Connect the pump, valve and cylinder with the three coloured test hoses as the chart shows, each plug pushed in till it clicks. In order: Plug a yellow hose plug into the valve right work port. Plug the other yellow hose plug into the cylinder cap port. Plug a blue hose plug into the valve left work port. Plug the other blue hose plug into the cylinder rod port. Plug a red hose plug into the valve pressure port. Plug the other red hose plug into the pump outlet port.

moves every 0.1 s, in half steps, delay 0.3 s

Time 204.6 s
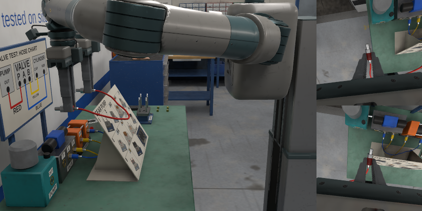C517 R437567515500600500505500600015e468509594 L434567465501600501505499600015e487507398

R462514502 L462514504
R468522502 L468522504500502502500
R470534504 L470534504
R474550505 L474548505
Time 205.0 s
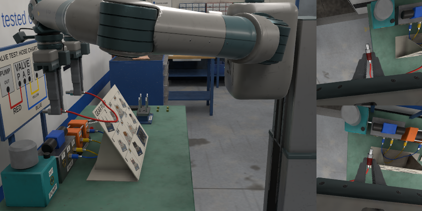C517 R429569515500600500505500600015e468510591 L426569465501600501505499600015e484508402

R476562505500500500500 L476560505
R478570505 L480568503e485530517
R484572503 L486572503
R490572503 L490570501
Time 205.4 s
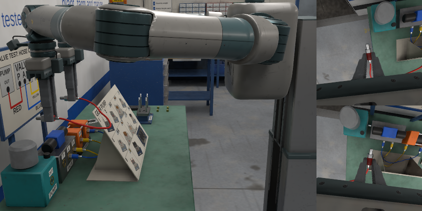C517 R423575515500600500506500600015e467513589 L420575465500600501506499600015e481510405

R496566502 L496566502
R500566504 L500564502
R502564504 L502562504
R504564504 L502560504
